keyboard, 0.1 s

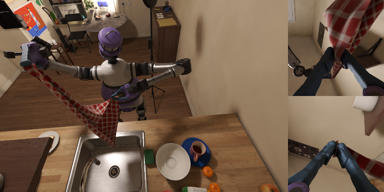R -401 247 351, 39 -18 -90, 7 98 -16, 1. L -225 623 504, -86 -4 -51, 43 49 -76, 2. Camera 1004, -5 78 63, 100 6 0

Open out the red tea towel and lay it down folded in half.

R> a13 f13 w1 i1 j1 x1 L> d12 r11 s1 k3 e1 l3 x2
